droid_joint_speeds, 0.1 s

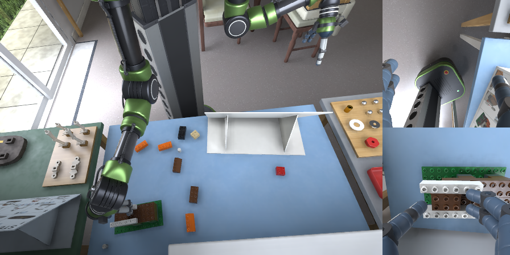R joints 45 5 89 -37 -79 -110, 343 -578 110, 0 0 -100, 38 92 0, 54, tips 0 -36 146, 12 35 147, -12 35 147. L joints 54 -7 120 42 -107 105, 328 441 217, 0 0 -100, 82 -58 0, 126, tips 0 75 145, 12 -74 147, -12 -74 147. Torso joints 719. Base. Camera 634 -374 863, -46 24 -86, 60 79 -10

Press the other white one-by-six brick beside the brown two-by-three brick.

[0.00, 0.00, -0.04, 0.00, 0.03, 0.02, 0.56, 0.000, 0.000, 0.000, 0.000, 0.000, 0.000, 0.000, 0.000, 0.000, 0.00, 0.00, 0.00, 0.00, 0.00, 0.00, 0.00, 0.000, 0.000, 0.000, 0.000, 0.000, 0.000, 0.000, 0.000, 0.000, 0.000, 0.000, 0.000, 0.00]
